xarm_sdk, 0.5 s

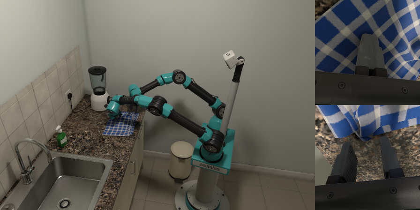R 735 -16 950, 0 -1 -100, 98 18 0, 36. L 825 142 933, 15 -48 -86, -54 -77 34, 0. Camera 13 1561 2135, 26 -80 -55, -94 -34 5
right.set_servo_cartesian([735.0, -16.3, 949.7, -180.0, 0.5, 100.6])
right.set_gripper_position(325)
left.set_servo_cartesian([824.7, 141.6, 933.5, 158.7, -22.0, -26.6])
left.set_gripper_position(0)

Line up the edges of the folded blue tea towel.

right.set_servo_cartesian([734.7, -15.9, 929.5, -180.0, 0.0, 100.6])
left.set_servo_cartesian([824.6, 141.5, 933.1, 158.8, -22.0, -26.5])
